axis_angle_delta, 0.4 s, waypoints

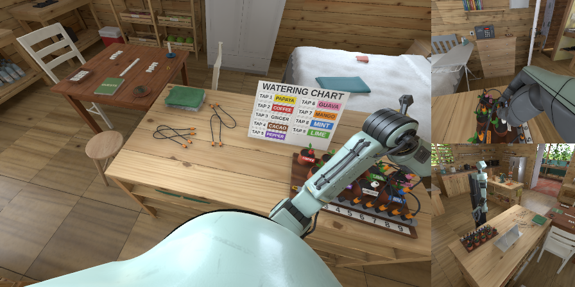R 538 -470 1121, 55 -27 -79, -44 -90 1, 0, tips 16 44 147, 22 69 149, 8 54 75, -14 52 67. Base. Camera 102 18 1575, 59 15 -79, 25 -97 0

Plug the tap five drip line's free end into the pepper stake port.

position: 0.7 -3.9 -2.0; rotation: 0.46 0.65 -0.61 5.6; thumb: 0.6 2.2 -0.9; index: 0.4 -2.3 -1.0; middle: 0.0 0.0 0.0; ring: 0.0 0.0 0.0
base: 0.0 0.0 0.0
